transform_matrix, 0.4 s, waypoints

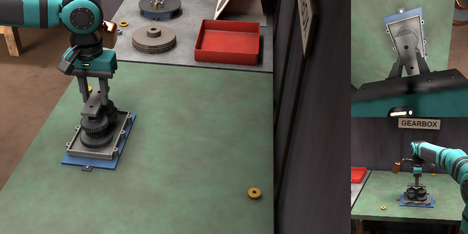R 586 -151 964, 0 0 -100, -80 60 0, 35. Camera 379 -986 1563, 35 70 -62, 89 -46 -1
matrix: -0.603 -0.797 0.001 0.586 -0.797 0.603 0.001 -0.151 -0.002 0.000 -1.000 0.964; gripper: 0.035

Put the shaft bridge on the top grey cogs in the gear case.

matrix: -0.604 -0.797 0.001 0.586 -0.797 0.604 0.002 -0.151 -0.002 0.000 -1.000 0.960; gripper: 0.025
